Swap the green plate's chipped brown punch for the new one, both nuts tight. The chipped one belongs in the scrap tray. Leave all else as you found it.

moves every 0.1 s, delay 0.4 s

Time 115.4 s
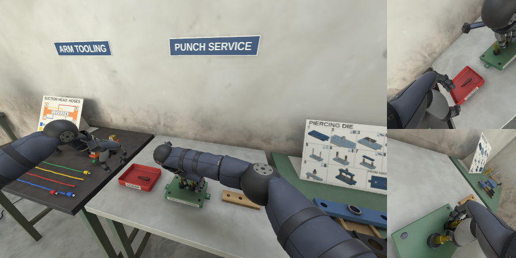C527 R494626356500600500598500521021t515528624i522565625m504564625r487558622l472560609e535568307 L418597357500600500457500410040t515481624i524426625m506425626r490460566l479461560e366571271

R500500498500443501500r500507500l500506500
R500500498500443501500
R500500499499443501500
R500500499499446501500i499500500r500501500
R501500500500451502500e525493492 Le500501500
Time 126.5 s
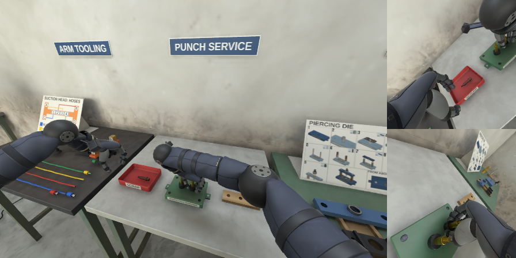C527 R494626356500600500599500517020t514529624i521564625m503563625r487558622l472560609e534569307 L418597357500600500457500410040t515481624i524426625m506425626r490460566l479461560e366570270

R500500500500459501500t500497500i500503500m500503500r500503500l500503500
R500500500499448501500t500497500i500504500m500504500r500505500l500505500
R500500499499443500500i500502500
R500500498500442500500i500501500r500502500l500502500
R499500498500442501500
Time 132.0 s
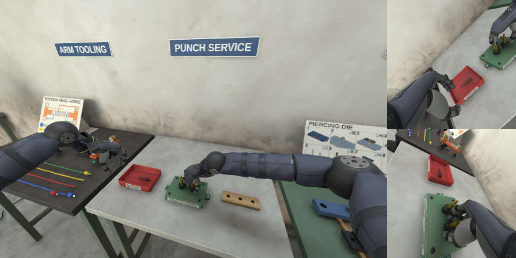C527 R494627356500600500435500576029t515525625i522568625m504568626r487569622l473570609e580559304 L417598357500600500457500410040t515481624i524426625m506425626r490460566l479461560e365571270

R500501500500503500500t501510497i500494498m500497498
R500500500500508500500t502517496i500493497m500497498r500498500
R500500500500523499500t502514497i500495498m500498499e493509503
R500500500500541499500t502512497m500497499
R500500501500552500500i499493498 L500500501
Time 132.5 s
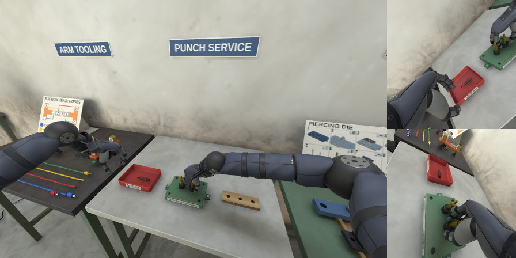C527 R494627356499600500436500577022t514527625i521564626m504563626r488560622l473563609e580559304 L417598357500600500457500410040t515481624i524426625m506425626r490460566l479461560e365571270

R500500502500556500500t501512497i499491498m501495499
R500499502500557499500t501514496m501495498
R500499502500557498500t501516496
R501500502500557498500
R501499501500557499500
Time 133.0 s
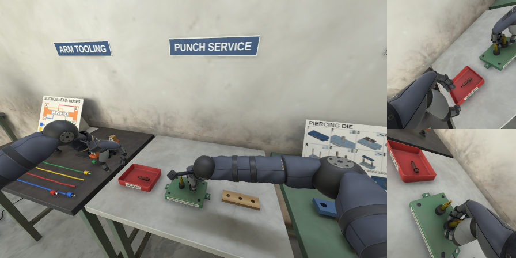C527 R494626356499600499486501599020t515530624i522565626m504564625r488558622l473560609e573561306 L417597357500600500457500410040t515481624i524426625m506425626r490460566l479461560e365571271

R501499501500554499500t503516496
R501499501500548499500
R502499500500530499500
hold
R501500500500502500500
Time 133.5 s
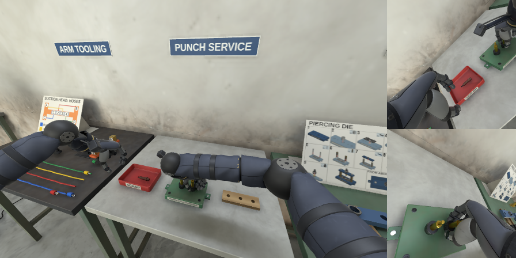C527 R494626357499600499580501560020t514529625i521564626m504563625r488558622l473560609e547566309 L418597357500600500457500410040t515481624i524426625m506425626r490460566l479461560e366571271

L501499499
hold
Rt502513496i499494498m500497499
R501499500500498500500t501505499i500498500m500499500
R501499500500495500500t500499500i500501500m500501500r500501500l500501500
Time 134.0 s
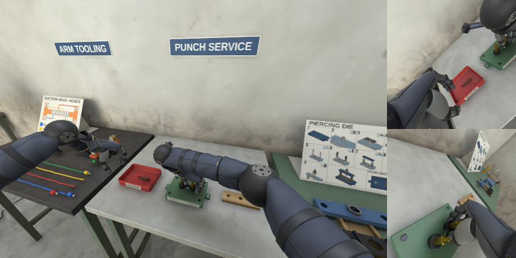C527 R494626356500600500598500518020t514529625i521564626m504564625r488558622l473560609e534568307 L418597357500600500457500410040t515481624i524426625m506425626r490460566l479461560e366571271

R501500500500479500500t500498500i500502500m500502500r500502500l500502500
R500500500500460500500t500497500i500503500m500503500r500504500l500504500
R500500500500448501500t500496500i500504500m500504500r500505500l500505500e547492505
R500500499499444501500
R500500498499443501500i500502500m500501500e554498498
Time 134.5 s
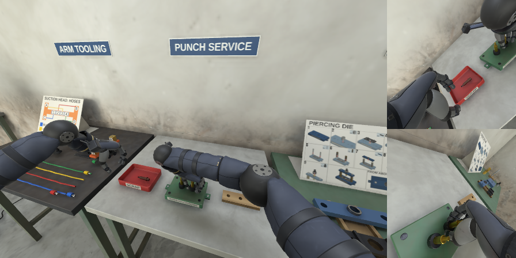C527 R494626356500600500598500521022t515528625i521565626m504564626r488558622l473560609e535568307 L418597357500600500457500410040t515481624i524426625m506425626r490460566l479461560e366571270

R499500498500442501500r500506500l500505500
R499500499500442501500t500501500i500500499r500505500l500505500
R500499499500443501500
R500499499500446501500i500499500
R500499499500451501500e524491493
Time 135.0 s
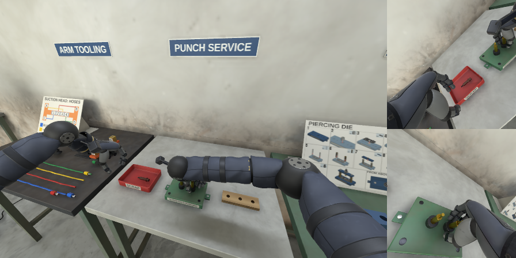C527 R494627356500600499542501591031t515524625i521569626m504569625r488564622l473566609e559565309 L417597357500600500457500410040t515481624i524426625m506425626r490460566l479461560e365571270

R500499501500469502500t500501499e511488496 Le500501500
R500499502500488502500
R500499501500498501500
hold
Rt500501501i500496500m500497500r500497500l500498500
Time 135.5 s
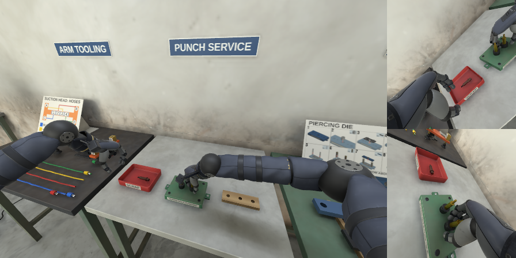C527 R493627355501600499444501583029t515524625i521569626m504568625r487569622l473571609e579561304 L417597357500600500457500410040t515481624i524426625m506425626r490460566l479461560e365571271

Rt500504501i500493500m500495500r500495500l500495500
R500501500500501500500m500495500r500495500
Rt500506500i500498500m500494500r500495500l500495500
R500501500500501500500t500503499i500496499m500499500r500493500l500493500
R500500500500503500500t501509498i499493498m500498499r500493500l500493500
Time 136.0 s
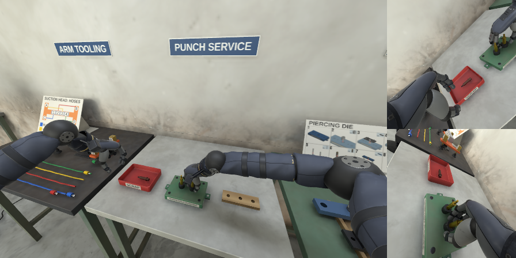C527 R494626356500600500435500576026t515526624i521567626m504567626r488567622l473570609e581559304 L417597357500600500457500410040t515481624i524426625m506425626r490460566l479461560e365571271

R500500500500507500500t501513496i499491497m500497498
R500501500500521499500i499492498e494510502 Le500501500
R501500500500539499500
R501500501500551500500t502512497i500492498
R500500502500556500500t502513497i499490497m500495498
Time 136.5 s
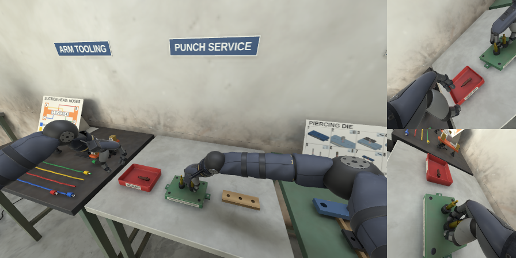C527 R493626356500600500439500579021t515528625i521564626m504564626r487558622l472560609e580560304 L417597357500600500457500410040t515481624i524426625m506425626r490460566l479461560e365571271

R500500502500557499500t501515496i499489497
R501500501500557499500 L501500501
R501500501500557499500
R502500501500557499500e446514500
R502499500500554499500
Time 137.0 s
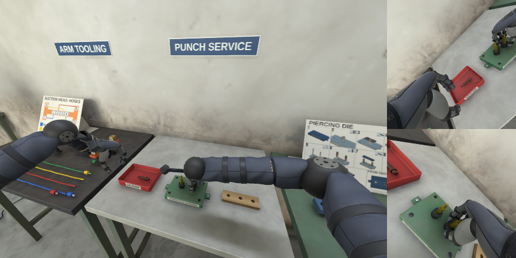C527 R493626356499600499516501599020t515529625i521563626m504564625r488556622l472559609e569563307 L418597357500600500457500410040t515481624i524426625m506425626r490460566l479461560e366571271

R502500499500548499500
R502500499500531499500t506516495i499492497
R501499498500512499500
R501499499500502500500
R501499499 L500499498
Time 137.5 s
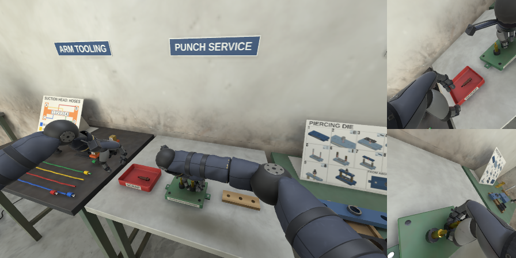C527 R494626357499600500593501536019t512529624i521562626m504564625r488556622l472559609e542569308 L418597357500600500457500410040t515481624i524426625m506425626r490460566l479461560e366571271

Rt508515496
Rt507513497i499492498
R501499499500498500500t502505499i500497499m500498499
R501499500500496500500t499500500i500501500m500501500
R500499500500482500500t499498500i500502500m500502500r500502500l500502500
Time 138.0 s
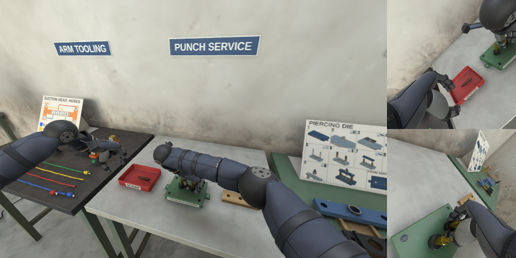C527 R494626356500600500598500517019t512529624i522562626m504564625r488556622l472559609e534570307 L417597356500600500457500410040t515481624i524426625m506425626r490460566l479461560e366571270

R500499500500465501500t499497500i500503500m500503500r500504500l500504500
R500500500500455501500t499496500i500503500m500504500r500505500l500505500
R500500499500451500500
R500500499500450500500t500499500i500503500m500501500r500504500l500504500
R500500499499449501500t502500500i499502500r500508500l500507500
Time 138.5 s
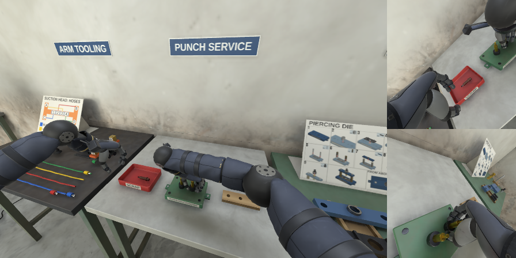C527 R494626357500600500593500536023t512527624i522565626m503565625r488557622l472560609e537569307 L417597357500600500457500410040t515481624i524426625m506425626r490460566l479461560e366571270

R500500499499451501500
R500499499500456501500t502501500
R500499499500471501500t502501500i500500499
R500500500500489501500
hold
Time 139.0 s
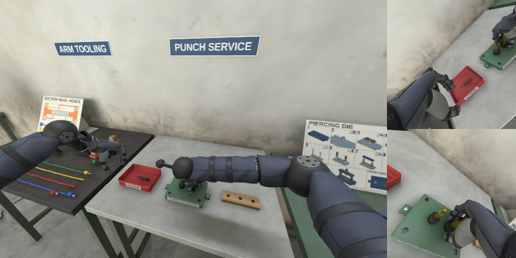C527 R494626356500600499527501596029t513524624i521569626m503568625r487566622l472568609e561563309 L417597357500600500457500410040t515481624i524426625m506425626r490460566l479461560e366571271

hold
Rt500503500i500499500m501498500r500497500l500497500
Rt500505500i500497500m501495500r500495500l500495500
R500500500500501500500t500505500r500495500l500495500
R501500500500502500500t500499500i500497500m500495500r500495500l500495500 L501500500
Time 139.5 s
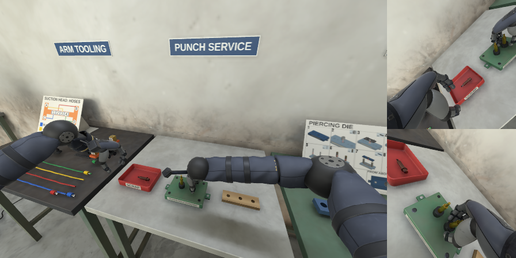C527 R493626356500600499493501600028t515525624i521569625m503568625r487569622l472570609e571561307 L417597357500600500457500410040t515481624i524426625m506425626r490460566l479461560e366571270

R500500500500504500500t500499500i500497501m499500500r500495500l500495500 L500500500
R500500500500508500500i500497501r500495500l500495500
R500500500500522500500i500495500m500501499r500495500l500494500
R500500500500537500500t500504499i500498499m500498499r500498500l500498500
R499500500500545499500t501509498i500496498m501497499r500499500
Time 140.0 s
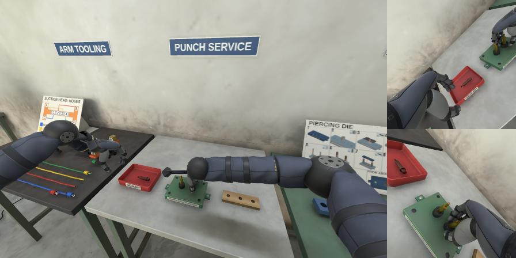C527 R494626356500600499495501600024t515527625i521566625m504564626r487563622l472564609e571562307 L418597357500600500457500410040t515481624i524426625m506425626r490460566l479461560e366571271

R500500501500549499500t501514497i499494498m500496499
R501499501500550499500t502515496i499492498m500495499 L501500500
R502499500500549499500t501510498i499495499m500496499
R502499500500546499500t504509498
R501500500500540499500t506510497m501496498
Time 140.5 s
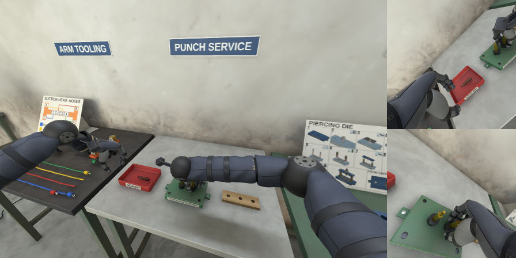C527 R493626356499600499551501586021t515528624i522564625m504564625r487558622l472559609e559563309 L417597357500600500457500410040t515481624i524426625m506425626r490460566l479461560e366571270

R501500500500524500500t507513497i500493498
R501500499500508500500t504510498i500495499m500497499
R500500499t504510498i499494498m500496499 L500499500
Rt504511497m500495499
Rt504513496i499493497m500495498
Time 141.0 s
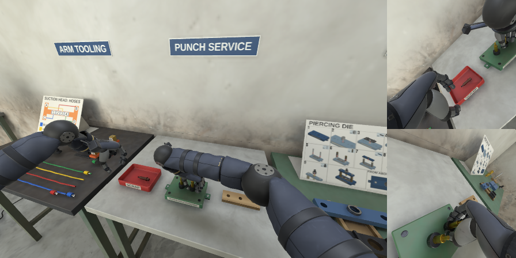C527 R494626357500600499598500520020t514529624i521563625m504564625r487558622l472560609e536568307 L418597357500600500457500410040t515481624i524426625m506425626r490460566l479461560e366571271

Rt503510497i499494498m500496498
R500499500t501503500i500498500m500499500
Rt500499500i500501500m500501500r500501500l500501500
Rt500498500i500502500m500502500r500503500l500503500
Rt500497500i500503500m500504500r500504500l500504500
Rt500496500i500504500m500505500r500505500l500505500
Rt501489500i500512500m500511500r500517500l498517500
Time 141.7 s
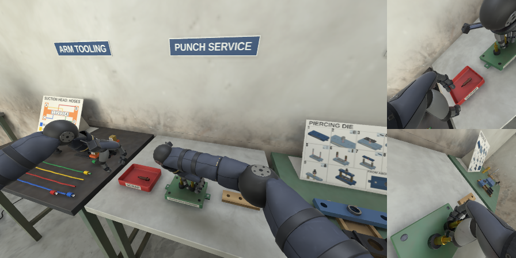C527 R494626357500600499598500518020t514529624i521564625m504564625r487558622l472560609e534569307 L417597357500600500457500410040t515481624i524426625m506425626r490460566l479461560e366571271

Rt501488500i500513500m500512500r500516500l501515500
Rt501491500r500513500l500514500
Rr500506500l501507499
hold
Ri499500500
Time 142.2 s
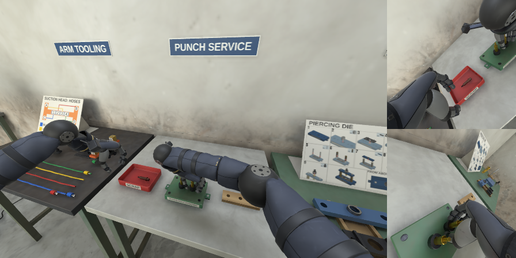C527 R494626357500600499598500518029t514525624i522568625m504569625r487563622l472565609e534568307 L417597357500600500457500410040t515481624i524426625m506425626r490460566l479461560e366571271

hold
hold
R501499500
R501493500
R500486500
R500479500
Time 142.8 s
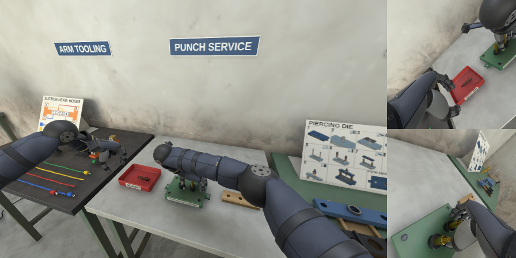C527 R494626357500600499598500518051t515514624i521579625m504580626r487579622l472582609e534568307 L417597357500600500457500410040t515481624i524426625m506425626r490460566l479461560e366571271

R500472500500499500500
R501465500500492500500
R503461498500485500500
R509461493500482500500e529467502
R516465488500482500500e537465500
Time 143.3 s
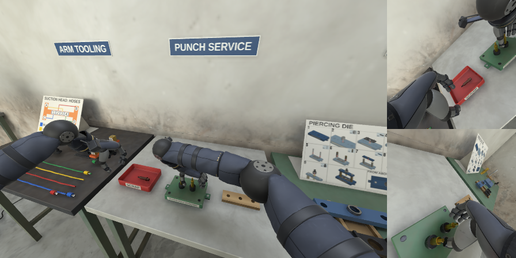C527 R494619357500600499598500518051t515514624i521579625m504580626r487579622l472582609e534565307 L417597357500600500457500410040t515481624i524426625m506425626r490460566l479461560e366571271

R524475482500481500500e545464497
R530486477500481500500e549462492
R534493474499481500500e550461486
R535496473499481500500e548466482
R534497473499481500500e548474480
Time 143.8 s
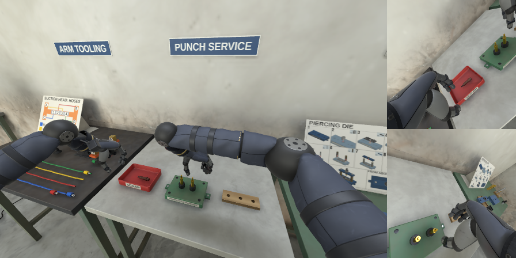C527 R499599353500600500589500546051t515514624i521579625m504580626r487579622l472582609e547550308 L417597357500600500457500410040t515481624i524426625m506425626r490460566l479461560e366571271

R534498473499481500500e549484479
R534498474499481500500
R533498475499482500500
R527498479500485500500
R519498484500489500500
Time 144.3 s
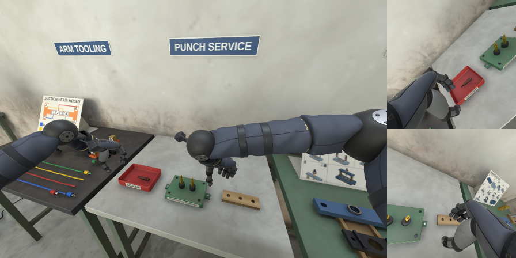C527 R515596340500600500569500572051t515514624i521579625m504580626r487579622l472582609e573532300 L417597357500600500457500410040t515481624i524426625m506425626r490460566l479461560e366571271

R510499492
hold
hold
hold
R500500500500499500500
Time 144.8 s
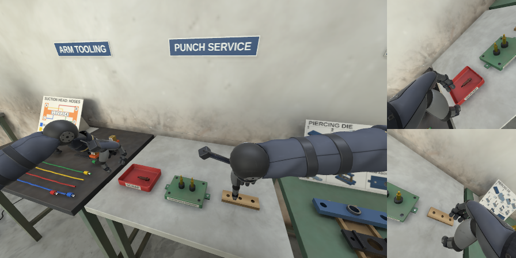C527 R531596328499600500544500590051t515514624i521579625m504580626r487579622l472582609e596531288 L417597357500600500457500410040t515481624i524426625m506425626r490460566l479461560e365571271

hold
hold
hold
hold
hold
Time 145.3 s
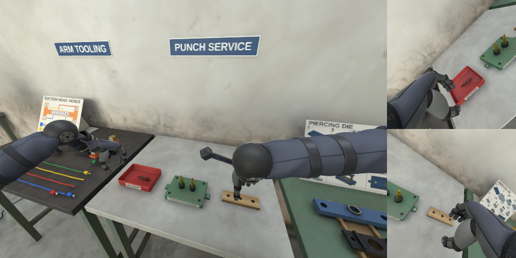C527 R531596328500600500543500590051t515514624i521579625m504580626r487579622l472582609e598531287 L417597357500600500457500410040t515481624i524426625m506425626r490460566l479461560e366571271

hold
hold
hold
hold
hold
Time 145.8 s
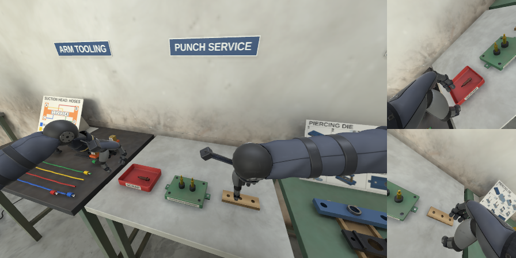C527 R531596328500600500543500590051t515514624i521579625m504580626r487579622l472582609e598531287 L417597357500600500457500410040t515481624i524426625m506425626r490460566l479461560e366571271

hold
hold
hold
hold
hold
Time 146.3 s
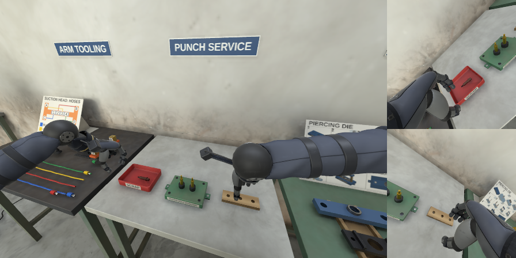C527 R531596328500600500543500590051t515514624i521579625m504580626r487579622l472582609e598531287 L417597357500600500457500410040t515481624i524426625m506425626r490460566l479461560e366571271

done
